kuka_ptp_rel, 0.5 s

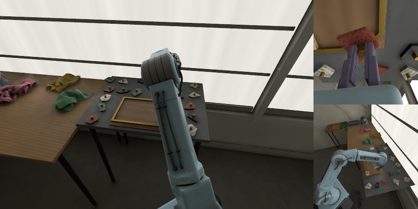R joints 4 44 -33 78 8 78 54, 618 -215 930, 4 8 -100, 88 -47 0, 12. Torso joints 448. Base. Head -27 40. Camera 16 146 1446, 68 -35 -64, -45 -89 0

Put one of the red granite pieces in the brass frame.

PTP_REL {A1 2.88, A2 -9.17, A3 12.42, A4 14.85, A5 -9.42, A6 -8.84, A7 -38.35}
GRIP(7.9)
